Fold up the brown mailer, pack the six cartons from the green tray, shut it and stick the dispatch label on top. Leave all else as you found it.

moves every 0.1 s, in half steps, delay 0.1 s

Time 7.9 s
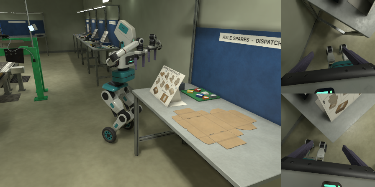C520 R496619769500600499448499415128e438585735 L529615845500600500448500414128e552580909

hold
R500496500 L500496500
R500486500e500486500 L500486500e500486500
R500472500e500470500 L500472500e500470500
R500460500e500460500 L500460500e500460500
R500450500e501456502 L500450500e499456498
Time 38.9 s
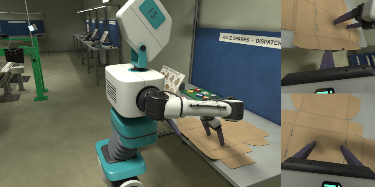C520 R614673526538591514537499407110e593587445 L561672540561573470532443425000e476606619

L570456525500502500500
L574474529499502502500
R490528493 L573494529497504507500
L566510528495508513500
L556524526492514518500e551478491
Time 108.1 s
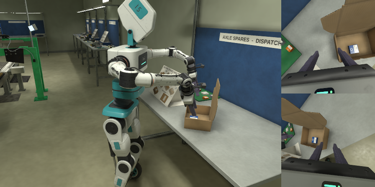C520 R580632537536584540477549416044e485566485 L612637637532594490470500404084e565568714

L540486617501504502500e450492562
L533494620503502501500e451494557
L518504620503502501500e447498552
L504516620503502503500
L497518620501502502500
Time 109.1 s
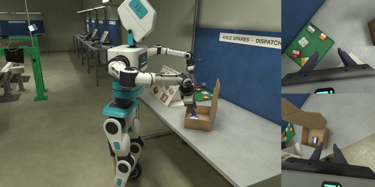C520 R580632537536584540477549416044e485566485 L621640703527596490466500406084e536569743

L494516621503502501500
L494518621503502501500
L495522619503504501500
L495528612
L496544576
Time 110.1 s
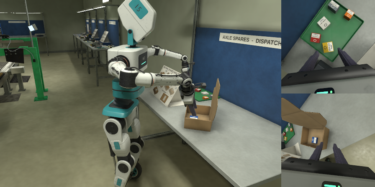C520 R580632537536584540477549416044e485566485 L618655748524597491463500407084e530571745

hold
L507516496500500500496
L513532494
L517544495498498501500
L519550494e536510482
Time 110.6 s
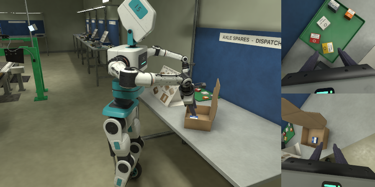C520 R580632537536584539477549416044e485566485 L619658747524597491463500407084e533572744

L517550495499498498496
L515540495501498497496
L508534498
L506524498500500500496
L502516499
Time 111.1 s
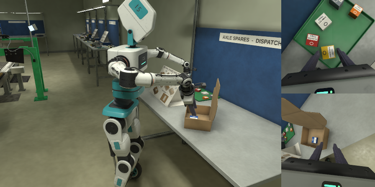C520 R580632537536584539477549416044e485566485 L623670746525596490464500407076e540575739

L502508499500500500496
L500504500
L500502500500500500496
L500500500
L500498500502500499496
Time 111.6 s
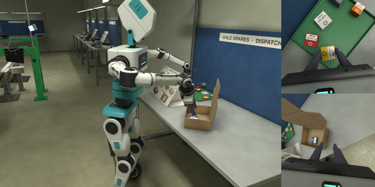C520 R580632537536584539477549416044e485566485 L624673746524597490464500407064e541576738

hold
L500500500500500500496
hold
L500502500500500500496
hold
L500502500500500500496
hold
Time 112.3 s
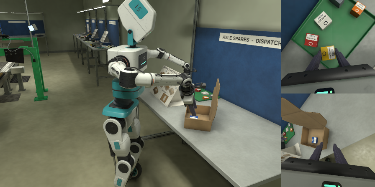C520 R580632537536584540477549416044e485566485 L624673746525597491464500407057e541576739

L500502500498500501505
hold
L499498498500500500500
L499480498
L500454500
L499428498
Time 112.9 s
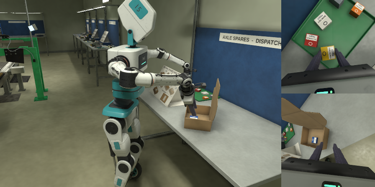C520 R580632537536584539477549416044e485566485 L624672745524597491464500407057e540575739

L501412489
L500418458
L499436421
L497454396498498501500
L495466382
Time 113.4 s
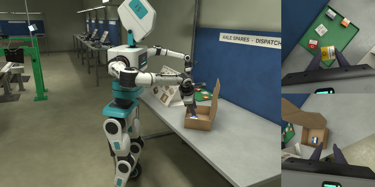C520 R580632537536584540477549416044e485566485 L624651736525596491464500407057e534570743

L496474380498498501500
L496476380
L498472377496498501500e534490481
L494470378e541488477
Re501498502 L493472376e545490469
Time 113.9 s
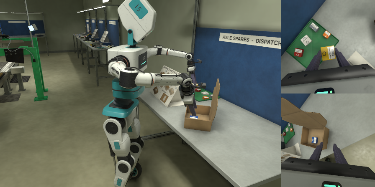C520 R580632537536584540477549416044e485565485 L623642703525596490467499406057e538569741

L493476375498498501500e551494463
L495476374e555494456
L495480376498498501500e557492449
L487488378498498501500e554490446
L478496381498498501500e551492442
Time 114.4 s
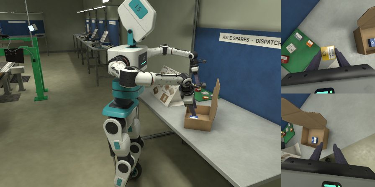C520 R580632537536584539477549416044e486565485 L621635669525596490468498405057e553567730

L468504384498498501500e547496442
L461508388e542500441
L457514388498498501500e542502433
L456516386e541504424
L456514384498498501500e539504417
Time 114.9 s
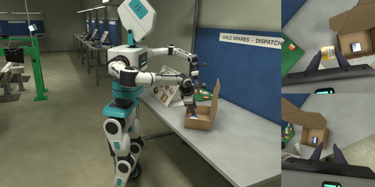C520 R580632537536584539477549416044e486565485 L612637637524596490471497404057e566566712

L453514383e534504414
L454516384496498501500e529508405
L456516386e522512403
L456514386e515510399
L459512387497498499500e509508395
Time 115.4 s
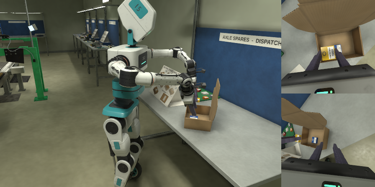C520 R580632537536584539477549416044e486565485 L600641605524597489473496404057e575567686

L459516389e499510394
L461526395
L478550427498500501500
L495574464
L504586486
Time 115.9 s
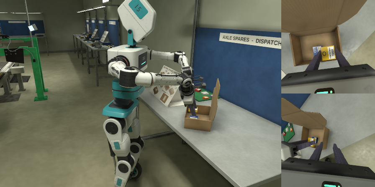C520 R580632537536584539477549416044e486565485 L590647578524597489474496404057e574572659

L509582495497500499500e493540490
L508572498
L505560496
L502542499
L500524500500500500515
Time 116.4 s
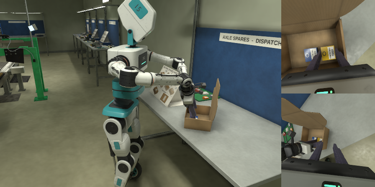C520 R580632537536584539477549416044e486565485 L591670574524596488474495404057e572584655

L500510500500500500508
L500504500
hold
L500500500500500500496
L500498500500500500496
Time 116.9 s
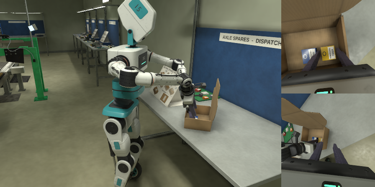C520 R580632537536584540477549416044e486565485 L591673574524596488474495404070e571586654

L500496500
L498472501
L498442501
L494408502e512446513
L492386509e514430517
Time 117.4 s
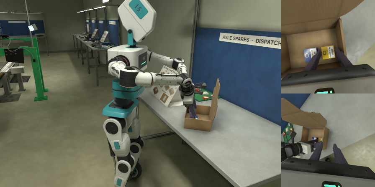C520 R580632537536584540477549416044e486565485 L591666574524596488474495404066e572582655

L509396535502496499500
L531424566501494497500
L550454593501492497503
L559476609501490497500
L565482614501490496500e498484601
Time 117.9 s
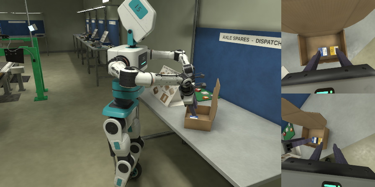C520 R580632537536584540477549416044e485565485 L596643587526596489478495403066e576569670

L566482613503490495515e492484595
L565482614503488495500e485486588
L565484614503488497500e481490581
L562486613503490497500e477494576
L562486613501490496500e473496575
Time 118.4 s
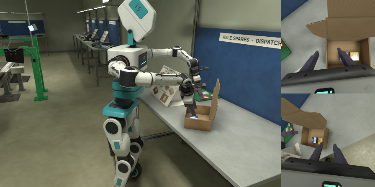C520 R580632537536584540477549416044e485565485 L614638619531595493488497401083e573566696

L564484612500488494500e471498570
L565484614503488495500e472494557
L559490618503488495500
L552498622503490495500
L543506625503490495500
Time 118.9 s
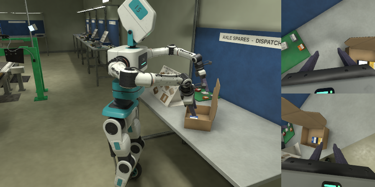C520 R580632537536584540477549416044e485566485 L631635651536593498498498400083e565565714

L534516623501488496500e463508551
L531520620500488494500e460504548
L530520623502490493500
L530522623503490495500
L528522623501488496500
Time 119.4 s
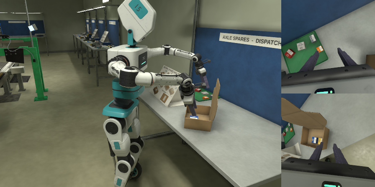C520 R580632537536584540477549416044e486565485 L641638685540592502508499400083e554567728

L526522626501488496500
L527522628503490495500
L528524625502490493500e489502512
L528530619502488493500e496508501
L521540581e503514495
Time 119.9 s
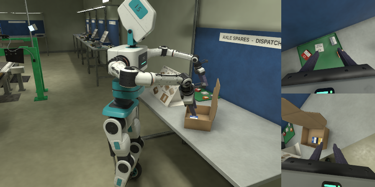C520 R580632537536584539477549416044e485565485 L649645720543590507518499402083e548570734

L509554541
L504536513
L501514502502498499500
hold
hold
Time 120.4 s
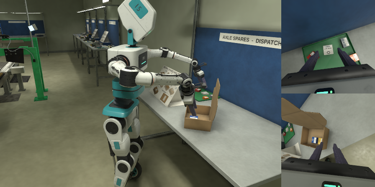C520 R580632537536584539477549416044e486564485 L652654732545589509521500402083e550573732

hold
L504512501500500500496
L509528501
L516544504
L521552506500500500496
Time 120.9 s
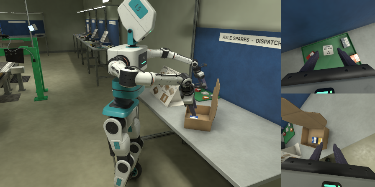C520 R580632537536584539477549416044e486564485 L653657732545589510522500402078e551575731

L518550505
L512542505
L508532504
L505522503500500500496
L503516501
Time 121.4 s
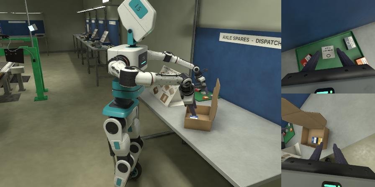C520 R580632537536584539477549416044e486564485 L657669733545589510521500402074e557582723

L502510499500500500496
hold
L500502500500500500496
hold
L500500500500500500496
